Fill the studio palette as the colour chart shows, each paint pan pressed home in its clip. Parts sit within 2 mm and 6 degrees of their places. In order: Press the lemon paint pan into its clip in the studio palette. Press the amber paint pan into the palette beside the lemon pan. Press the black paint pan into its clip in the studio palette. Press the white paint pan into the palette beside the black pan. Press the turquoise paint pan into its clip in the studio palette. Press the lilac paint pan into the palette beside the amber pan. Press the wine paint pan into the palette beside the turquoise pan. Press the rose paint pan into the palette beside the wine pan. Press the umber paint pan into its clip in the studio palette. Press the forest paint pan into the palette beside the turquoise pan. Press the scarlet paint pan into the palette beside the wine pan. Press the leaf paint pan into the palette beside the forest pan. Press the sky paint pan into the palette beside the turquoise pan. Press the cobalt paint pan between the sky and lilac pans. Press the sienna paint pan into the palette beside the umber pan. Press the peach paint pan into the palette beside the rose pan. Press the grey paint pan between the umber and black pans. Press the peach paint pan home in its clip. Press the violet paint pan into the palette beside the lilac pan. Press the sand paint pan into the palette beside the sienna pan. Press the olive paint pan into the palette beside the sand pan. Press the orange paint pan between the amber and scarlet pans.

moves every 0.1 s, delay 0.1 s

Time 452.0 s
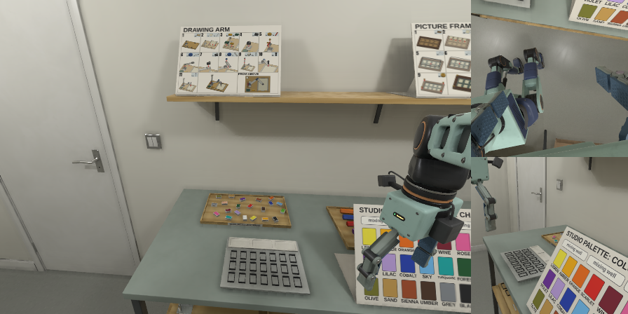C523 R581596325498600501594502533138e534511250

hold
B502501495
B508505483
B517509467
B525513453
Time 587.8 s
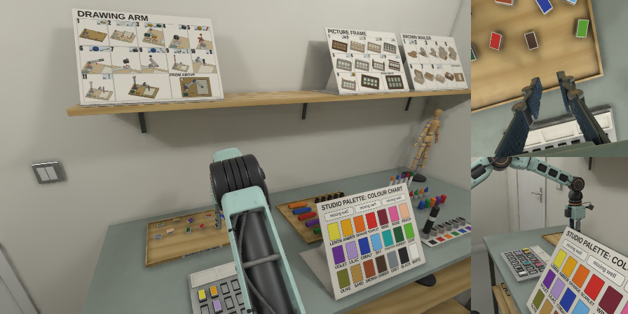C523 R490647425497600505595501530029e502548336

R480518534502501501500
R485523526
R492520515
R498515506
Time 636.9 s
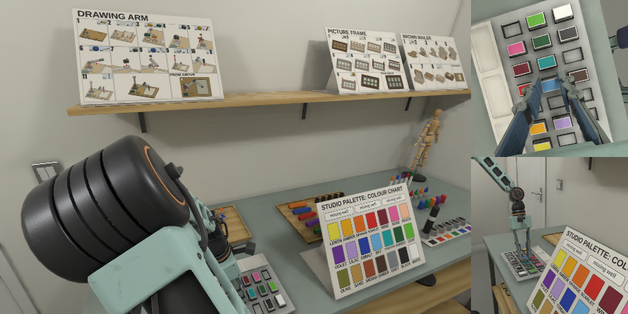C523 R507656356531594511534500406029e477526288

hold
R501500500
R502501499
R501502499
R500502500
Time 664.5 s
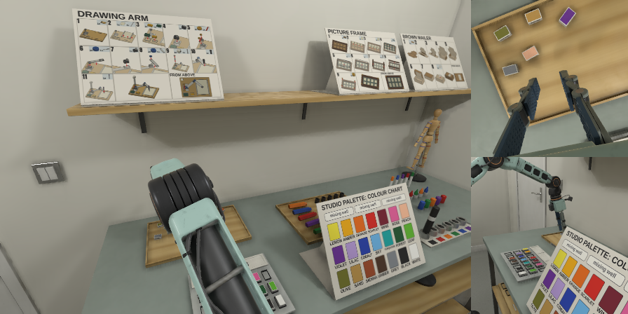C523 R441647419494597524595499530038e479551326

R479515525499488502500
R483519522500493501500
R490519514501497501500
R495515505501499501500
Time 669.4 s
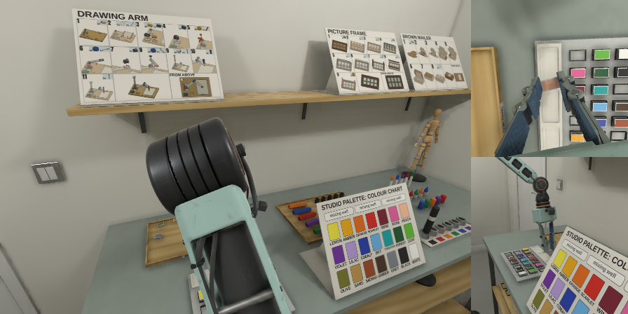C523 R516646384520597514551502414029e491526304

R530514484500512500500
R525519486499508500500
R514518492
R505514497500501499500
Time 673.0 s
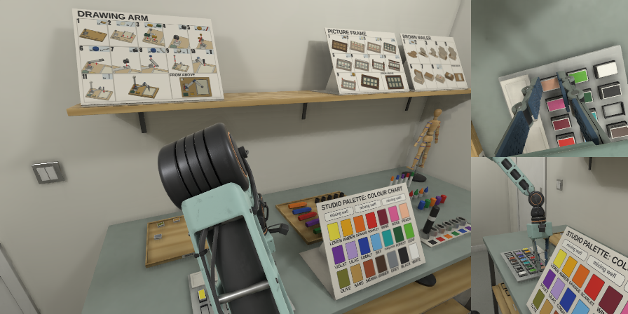C523 R530658376523597509533501406029e492529310

R500495501
R500493501
R500491499
R500490499
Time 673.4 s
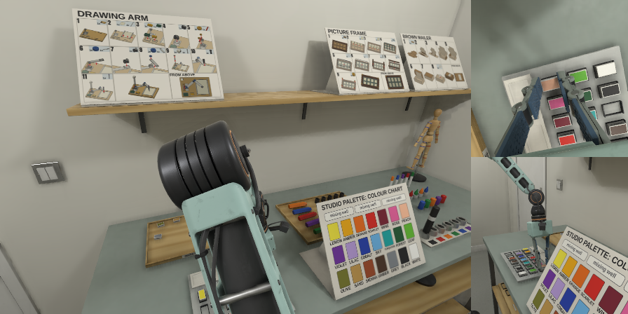C523 R530656376523597509533501406029e492528309

R500492500
R500498500
R500505499
R500508499
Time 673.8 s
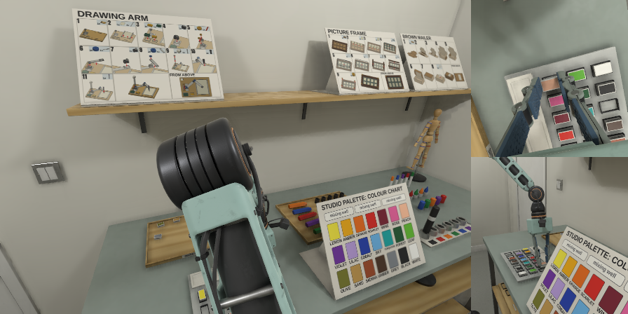C523 R530653376523597509533501406029e493526307

R500508500
R500506500
R500505500
R500504500
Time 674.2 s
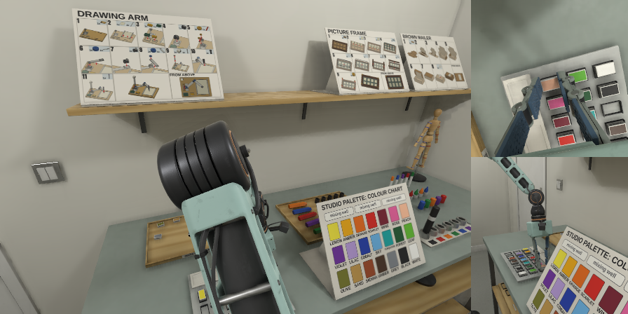C523 R530657376523597509533501406029e492528309

R500503500
R500502500
R500502501
R500503501
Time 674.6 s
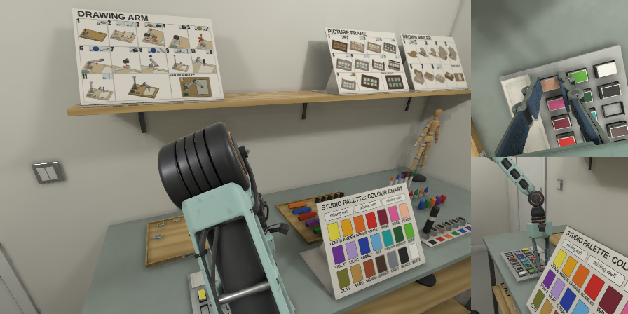C523 R530658376523597509533501406029e492528310

R500503501
R500502501
R500503501
R500505501
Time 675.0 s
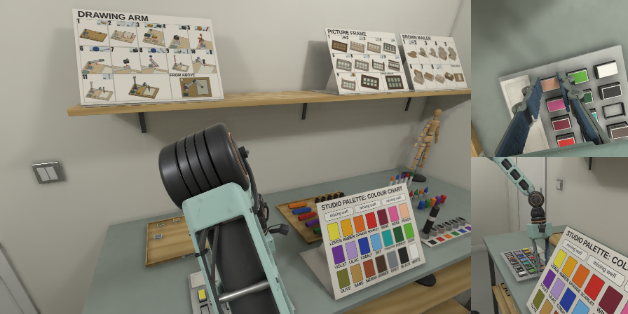C523 R530658376523597509533501406029e492529311

R500506501
R500507501
R499508500
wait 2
R499501501
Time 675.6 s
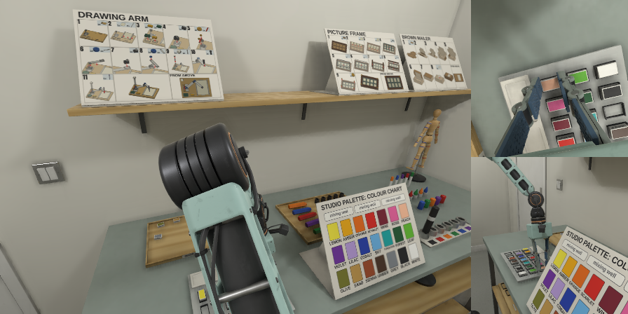C523 R530659376523597509533501406029e492529311

R499494501
R499490501
R499489501
R500492500
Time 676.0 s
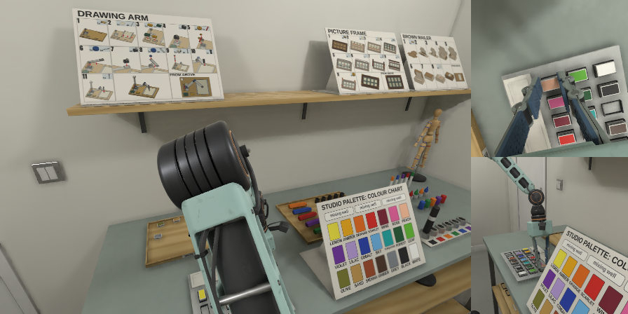C523 R530656376523597509533501406029e492528309

R500495500
R500500500
R500506499
R500507499
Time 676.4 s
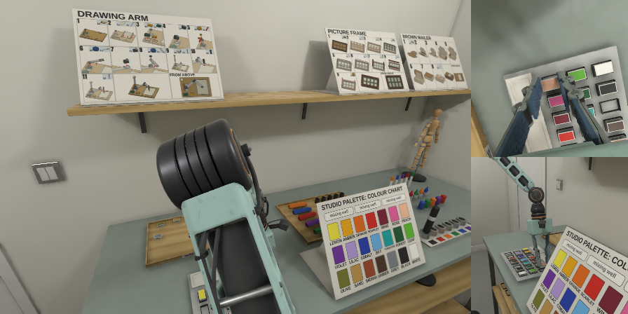C523 R529655376523597509533501406029e493527308

R500506500
R500505500
R500504500
R500503500
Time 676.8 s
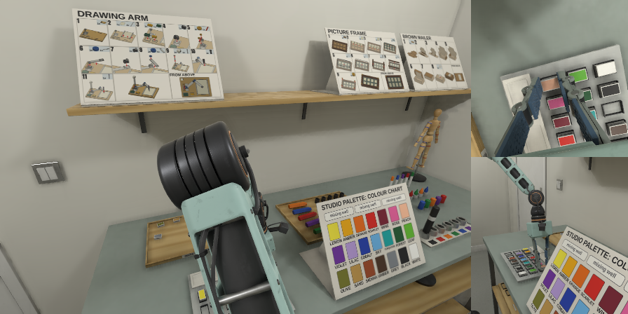C523 R529657375523597509533501406029e492528309

R500502500
R500502500
R500503500
R499503501
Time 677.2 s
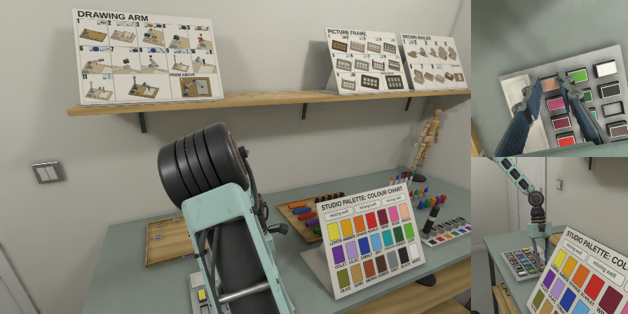C523 R530658375523597509533501406029e492528310

R499503501
R499504501
R499505501
R499506501
R499507501
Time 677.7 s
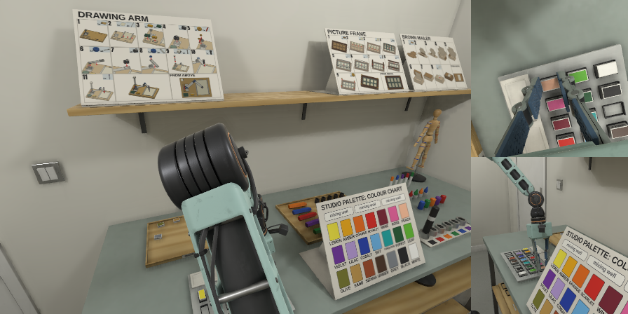C523 R529659376523597509533501406029e492529311

R499508501
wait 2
R499505501
R498502501
R498501501
R499500501
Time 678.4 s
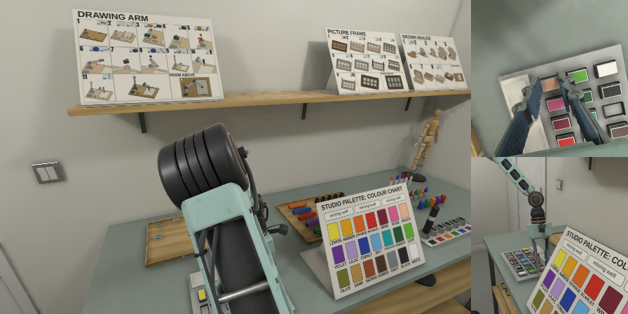C523 R529658376523597509533501406029e492529310

R499499500
hold
R499499500
hold
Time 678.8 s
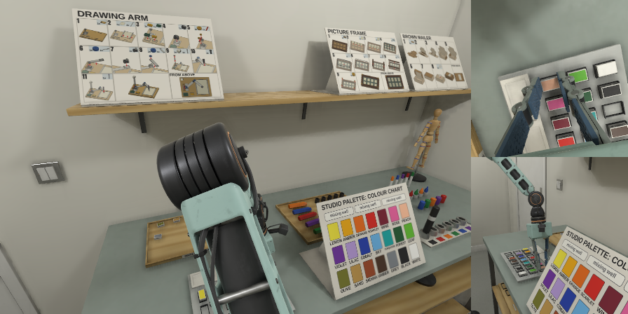C523 R529658375523597509533501406029e492529310

hold
R500500501
R500500501500500501515
R500501501500500501504
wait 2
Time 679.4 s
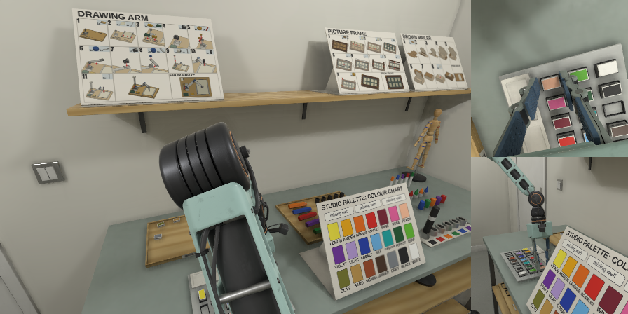C523 R529658376522597509533501406036e492528310

hold
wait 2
R502499500
R504498501500500500490
hold
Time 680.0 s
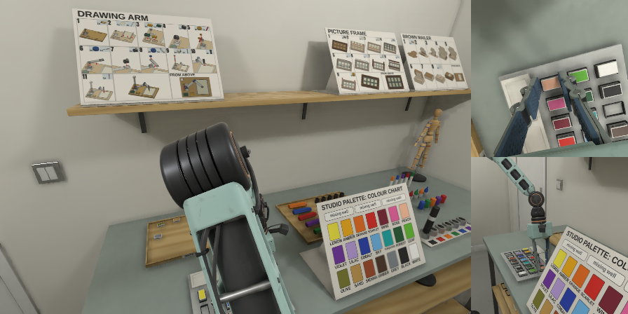C523 R530658376522597509533501406033e493528310

R501500500
hold
hold
hold
R500500500500500500490
